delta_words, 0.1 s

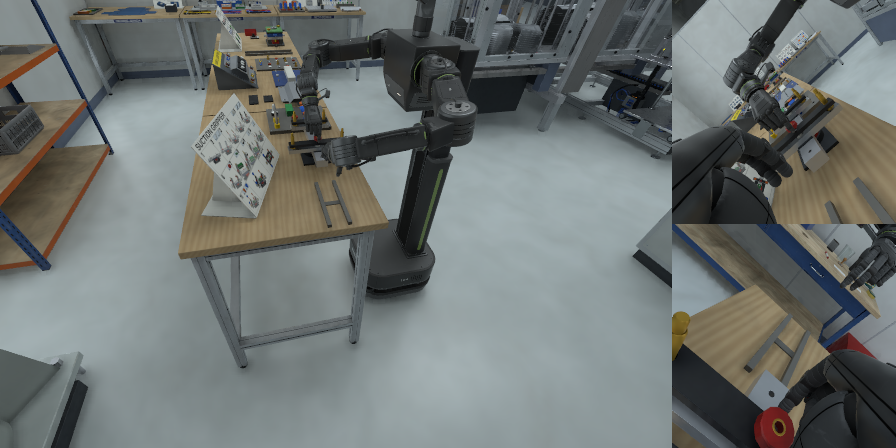R -61 582 1147, 2 100 -1, 24 -2 -97, 20, tips 11 18 105, 12 62 105, 5 37 58, -8 35 52, -18 34 47. L 11 524 849, -8 94 33, 23 34 -91, 52, tips 13 -7 105, 20 -71 106, 6 -72 105, -9 -34 55, -18 -33 50. Base. Camera 1595, 1 67 74, 100 -2 0

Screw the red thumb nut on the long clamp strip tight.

R right 0 close 1t489502500i511498500m500500499r500500500l500500500 L right 0 open 1t500500500i500500500m500500500r500500500l500500500 B500500500
